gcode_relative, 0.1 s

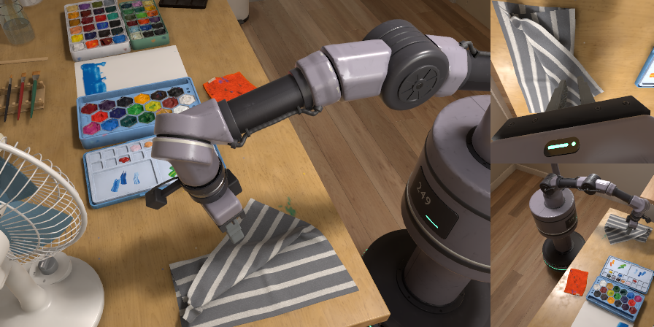R 611 10 822, -24 -4 -97, 31 -95 -3, 24. Camera 703 442 1480, -18 -65 -74, -96 27 0

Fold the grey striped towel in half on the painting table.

G91 G1 X-6.4 Y-9.5 Z-3.2 A-0.1 B2.2 C-7.7 S24.1
